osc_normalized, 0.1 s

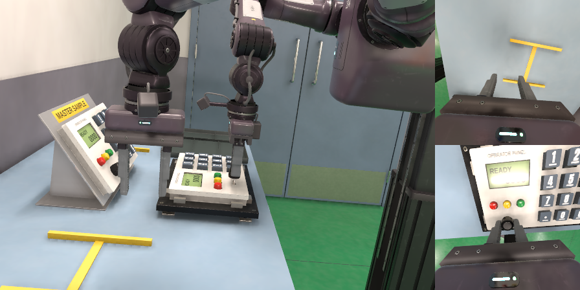R 333 83 96, 0 0 -100, 18 -98 0, 26. L 445 383 150, 0 0 -100, 97 26 0, 46. Base. Camera 263 893 378, 14 -95 -27, -98 -17 9

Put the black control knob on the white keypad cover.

[0.006, -0.002, -0.007, 0.000, 0.000, 0.000, 0.99, 0.000, 0.000, 0.000, 0.000, 0.000, 0.000, 0.16, 0.000, 0.000, 0.000]
